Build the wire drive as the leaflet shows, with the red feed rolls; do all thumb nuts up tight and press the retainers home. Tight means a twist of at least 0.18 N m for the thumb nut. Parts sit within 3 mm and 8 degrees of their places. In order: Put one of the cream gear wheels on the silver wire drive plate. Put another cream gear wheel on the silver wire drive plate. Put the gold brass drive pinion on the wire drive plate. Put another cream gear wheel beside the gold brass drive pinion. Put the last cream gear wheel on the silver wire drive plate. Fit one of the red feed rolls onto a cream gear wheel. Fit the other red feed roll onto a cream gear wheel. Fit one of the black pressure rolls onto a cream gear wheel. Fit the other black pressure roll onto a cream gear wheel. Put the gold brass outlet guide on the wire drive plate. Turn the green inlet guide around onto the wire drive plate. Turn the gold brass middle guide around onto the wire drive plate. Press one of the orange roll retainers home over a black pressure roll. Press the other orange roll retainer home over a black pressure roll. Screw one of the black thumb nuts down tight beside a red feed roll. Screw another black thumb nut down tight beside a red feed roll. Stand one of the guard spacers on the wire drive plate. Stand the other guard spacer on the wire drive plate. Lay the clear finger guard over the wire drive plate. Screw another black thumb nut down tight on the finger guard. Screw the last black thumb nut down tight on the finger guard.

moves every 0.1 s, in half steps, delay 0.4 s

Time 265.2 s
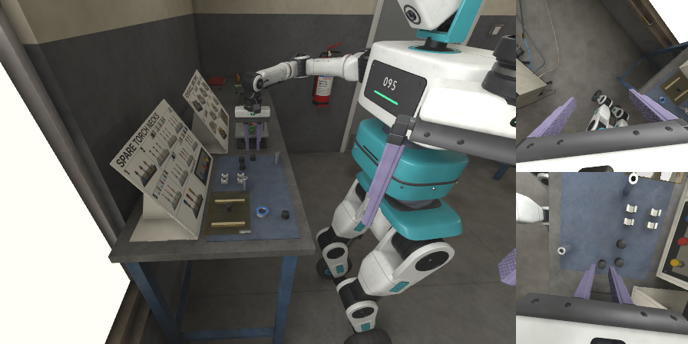C536 R494625459499600501400499495032e544556514 L548559294499600500416499555128e607525260

R500514500
R500506500
hold
R500500500500500500495
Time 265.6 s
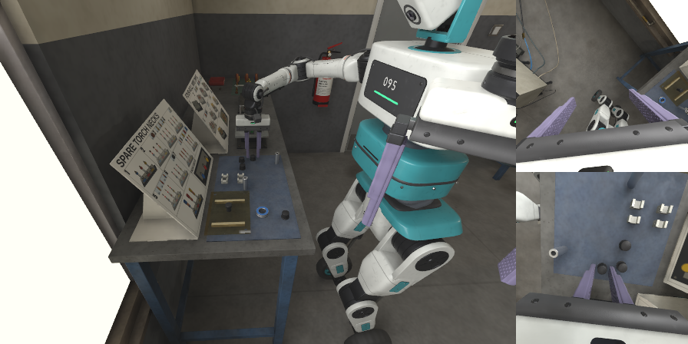C536 R494633459498600500400498494032e545558514 L548559294499600500416499555128e607525260

hold
hold
R500500500500500500495
hold
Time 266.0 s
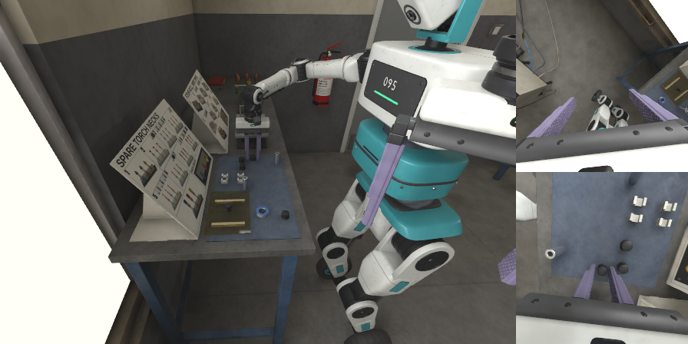C536 R494635459499600500400499495032e545559513 L548559294499600500416499555128e607525260

R500500500500500500495
hold
hold
hold
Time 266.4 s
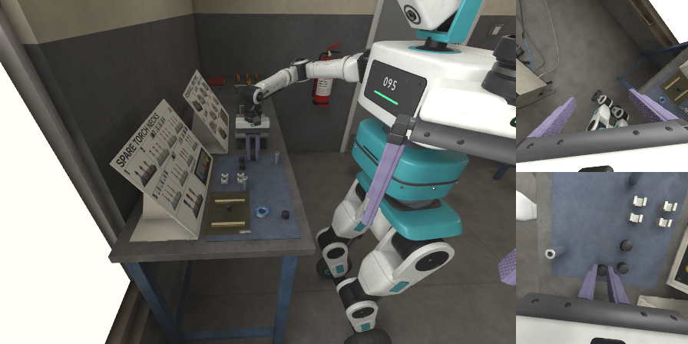C536 R494635459499600500400499495023e545559513 L548559294499600500416499555128e607525260

hold
R500494500
R500486500
R500474500
R500462500
R500448500
R501436502
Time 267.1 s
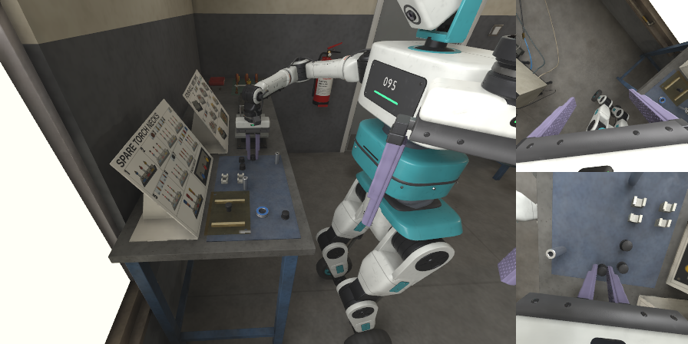C536 R494634459499600500400499495022e545559513 L548559294499600500416499555128e607525260

R499422511
R497416528
R496430555
R495450582
